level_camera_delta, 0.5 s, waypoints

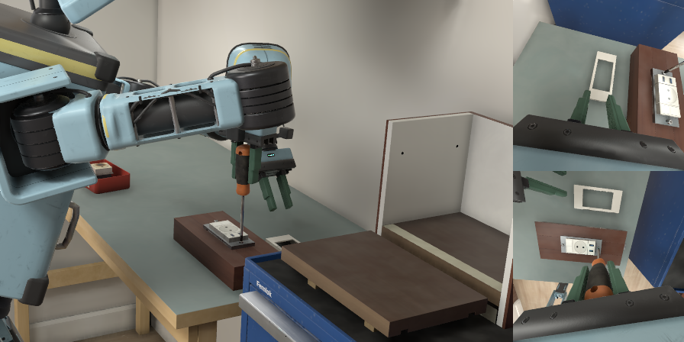R 4 525 1601, -1 100 -1, 75 0 -66, 33. L 84 642 1762, 31 77 -56, -87 0 -49, 30. Base. Camera 728, 2 31 95, 100 -5 0

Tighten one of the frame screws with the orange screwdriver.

R501505498500638500467 L500501500 B500500500
